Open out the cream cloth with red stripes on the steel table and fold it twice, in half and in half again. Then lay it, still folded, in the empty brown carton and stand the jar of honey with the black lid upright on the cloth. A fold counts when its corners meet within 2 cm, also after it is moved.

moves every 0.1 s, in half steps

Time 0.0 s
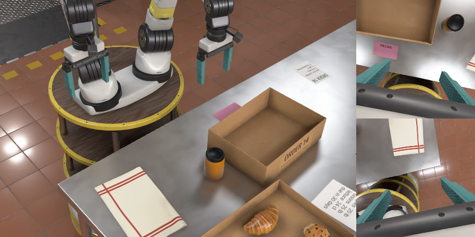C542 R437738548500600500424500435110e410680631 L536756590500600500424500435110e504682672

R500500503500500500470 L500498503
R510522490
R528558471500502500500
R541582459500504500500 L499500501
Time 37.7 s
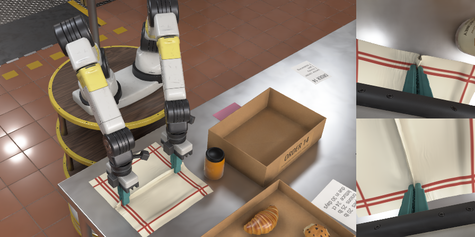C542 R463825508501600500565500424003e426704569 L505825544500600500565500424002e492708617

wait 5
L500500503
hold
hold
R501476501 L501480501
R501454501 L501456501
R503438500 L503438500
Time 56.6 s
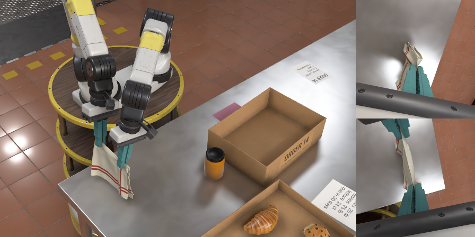C542 R442789538494597476426479436004e415680625 L462789515480598492426479436003e487717608

hold
hold
hold
hold
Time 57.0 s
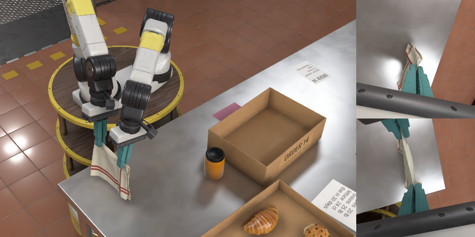C542 R442789538494597476426479436004e415680625 L462789515480598492426479436003e487717608

hold
hold
hold
hold
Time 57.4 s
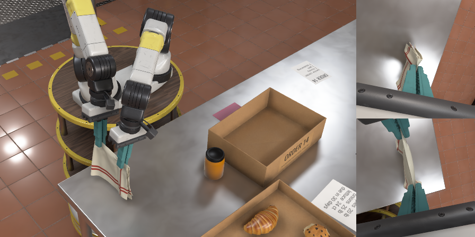C542 R442789538494597476426479436004e415680625 L462789515480598492426479436003e487717608

hold
hold
hold
hold
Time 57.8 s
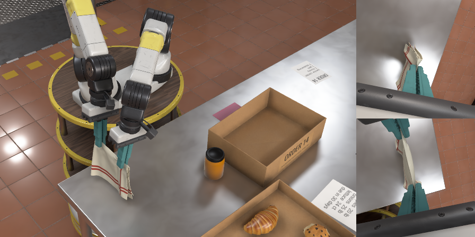C542 R442789538494597476426479436004e415680625 L462789515480598492426479436003e487717608

hold
hold
hold
R504500507499500501500 L505500506499500501500
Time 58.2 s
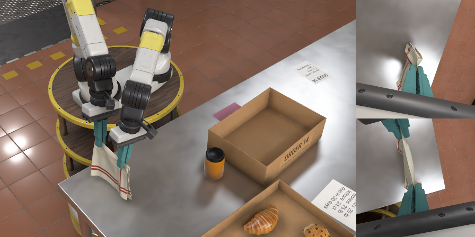C542 R442789538494597476426479436004e415680625 L462789515480598492426479436003e487717608

R526512525494500505500 L526512525494500505500
R551524545491500511500 L549524547491500511500
R562532557488500514500 L562530557488500514500
R560536556488500514500 L560536556487500515500
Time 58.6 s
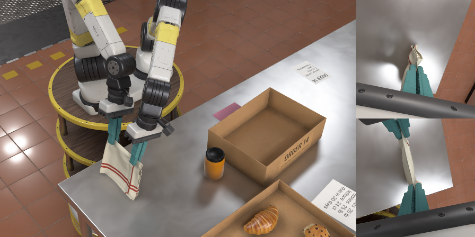C542 R453795547486594469428469438004e416680624 L472795524472595485428469438003e498708617

R556542551488500514500 L558540553487500515500
R555546550488500514500 L556544551488500514500
R554550548488500511500 L554550548490500512500
R552554547491502508500 L552554547491500511500
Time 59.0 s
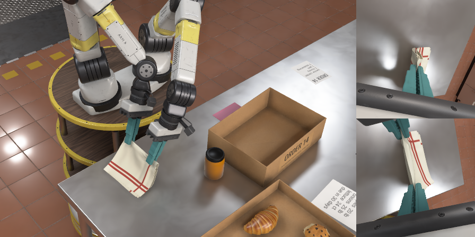C542 R465806557477589461432457441004e422682611 L484806534463590477431457441003e512704627

R549558547493502507500 L551556545493500510500
R548558545493500507500e577544401 L548558545494500508500
R544554541493500507500e581548413 L544554541494500508500
R539546535494500505500 L539544535494500508500
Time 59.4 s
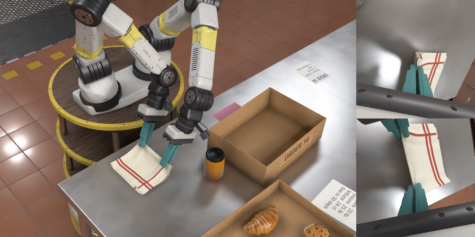C542 R475818566472586457435450443004e437690591 L495818543457586472435450444003e525706632

R530534529496500504500 L530532529
R521524522496500504500 L521524522497500503500
R509512513 L508512512
L503504506
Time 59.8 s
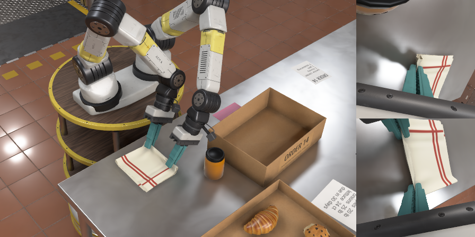C542 R479823570470584455436447445004e448696586 L499823547456585471436447445003e532709635

hold
hold
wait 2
R500500500
R497500500 L497498500
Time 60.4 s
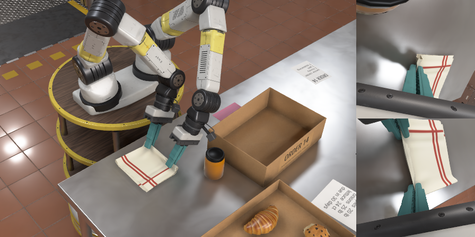C542 R479823569470584455436447444004e448696586 L499823547456585471435447445003e532709635

hold
hold
L499498501499500501500
hold
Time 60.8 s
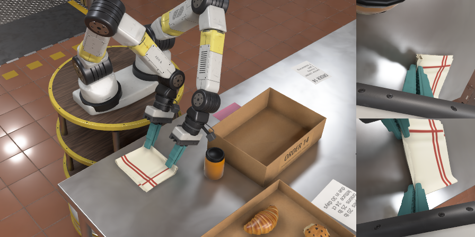C542 R479823569470584455436447444004e448696586 L498823547455585471436447445003e532709635

R501498501500502500533 L500498503500500500533
hold
R500496503 L501496501
R501494504 L503494503
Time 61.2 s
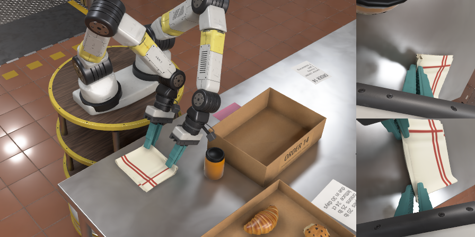C542 R479822569469584455435447445023e448696586 L499822547456585471436447445007e532709635

R505486509 L507486507
R515480516 L512476513
R505468514506500495500 L512472516504500493500
R486460511516500485500 L504472513512498481500
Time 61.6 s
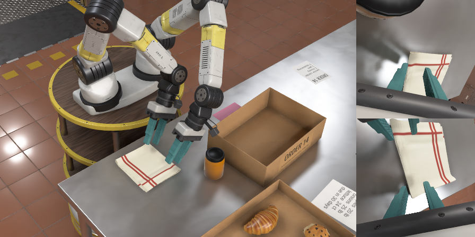C542 R481819571470584456435448444037e445693589 L501819548456585471435448444036e530706638

R470456509523502478500 L497472508516498471500
R464456506526502475500 L494472508517498468500
R460458499526502478500 L494476511515498469500
R447458490522500482500 L490480512515498475500
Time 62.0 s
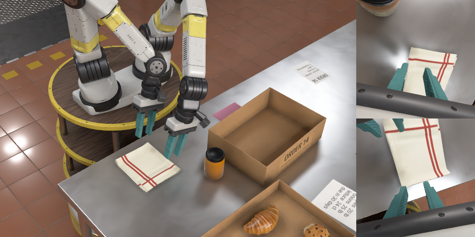C542 R474809572485595474427472438037e423682609 L500813551477596482427471438036e513698636

R433458478520500486500 L484486515513498479500
R422462472519500491500 L480492519512498483500
R418464468517500492500 L477494519512500486500
R413466466517500492500 L474496519512500486500
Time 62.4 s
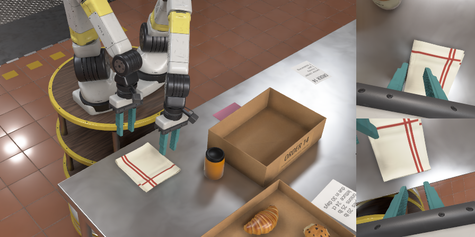C542 R457800566494599487425487435037e417679629 L496811554490599492425487435036e503696634

R413466466517500492500 L472496520512500486500
R413466466517500492500 L472496520512500486500
R433472475513500496500 L480496516509500489500
R468486489 L490498510
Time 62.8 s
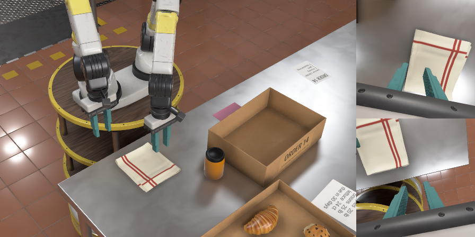C542 R440793558500600500424500435037e415679630 L490810557500600500424500435036e496695633

hold
R501500504
R501500504500500500500
hold
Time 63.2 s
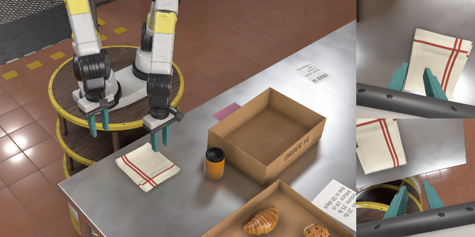C542 R439793558500600500424500435037e415679630 L491810558500600500424500435036e495695632

hold
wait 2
R501498504 L501500504
hold
R501498504 L501498504
